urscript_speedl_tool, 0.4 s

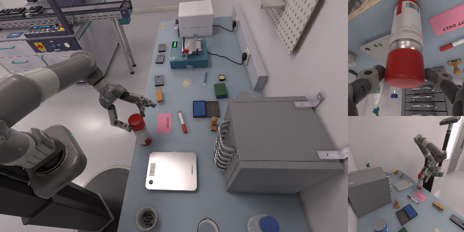R -226 584 423, 51 79 -34, 56 0 83, 61, tips 0 -45 176, 30 103 173, 0 39 178, -30 95 176. Camera 765, -8 80 59, 99 10 0

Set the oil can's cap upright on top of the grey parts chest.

speedl(in_tool([-0.019, 0.000, -0.024, 0.00, 0.00, 0.00]), a=5)
rq_move(178)
set_thumb([0.000, 0.000, 0.000])
set_index([0.000, 0.000, 0.000])
set_middle([0.000, 0.000, 0.000])
set_ring([0.000, 0.000, 0.000])
